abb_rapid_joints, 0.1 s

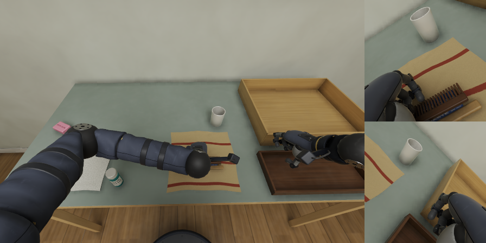R joints 45 96 -66 135 52 -42 45, 399 -343 114, 1 0 -100, 98 19 1, 28, tips 16 17 106, 16 77 108, 6 44 74, -10 40 66, -21 39 60. L joints 65 10 -100 109 24 -87 109, 423 -84 18, 0 -16 -99, -100 -1 0, 19, tips 17 -22 107, 18 -69 107, 6 -45 65, -10 -42 58, -21 -41 52. Torso joints 725. Base. Head 0 49. Camera 128 0 594, 66 0 -75, 0 -100 0
T_ROB_R: MoveAbsJ [45.4,96.4,-65.6,134.5,52.0,-42.3,44.8], vmax, fine, tool0;
T_ROB_R: g_MoveTo 28.1;
T_ROB_R: Set_thumb [16.2,17.1,106.5];
T_ROB_R: Set_index [16.4,76.7,107.6];
T_ROB_R: Set_middle [6.4,43.8,74.0];
T_ROB_R: Set_ring [-10.1,40.1,66.0];
T_ROB_R: Set_little [-21.2,38.9,59.7];
T_ROB_L: MoveAbsJ [65.0,10.4,-100.0,109.2,23.8,-87.1,108.6], vmax, fine, tool0;
T_ROB_L: g_MoveTo 19.3;
T_ROB_L: Set_thumb [16.9,-22.5,107.0];
T_ROB_L: Set_index [17.9,-68.9,106.8];
T_ROB_L: Set_middle [6.1,-44.7,64.7];
T_ROB_L: Set_ring [-9.7,-41.9,57.6];
T_ROB_L: Set_little [-21.3,-40.9,52.5];
Set_torso [725.0];
Set_base [0.0,0.0,0.0];
Set_head [0.0,48.7];

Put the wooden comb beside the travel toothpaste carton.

T_ROB_R: g_MoveTo 28.4;
T_ROB_R: Set_thumb [15.6,16.7,106.4];
T_ROB_R: Set_index [16.2,76.3,107.3];
T_ROB_R: Set_middle [6.3,43.8,74.1];
T_ROB_R: Set_ring [-10.2,40.2,65.6];
T_ROB_R: Set_little [-21.7,39.6,58.9];
T_ROB_L: MoveAbsJ [65.0,10.3,-100.0,109.2,23.9,-87.1,108.6], vmax, fine, tool0;
T_ROB_L: g_MoveTo 26.3;
T_ROB_L: Set_thumb [15.9,-17.0,107.0];
T_ROB_L: Set_index [16.9,-75.0,106.8];
T_ROB_L: Set_middle [6.1,-44.3,66.7];
T_ROB_L: Set_ring [-9.8,-41.4,58.0];
T_ROB_L: Set_little [-21.0,-40.5,53.2];
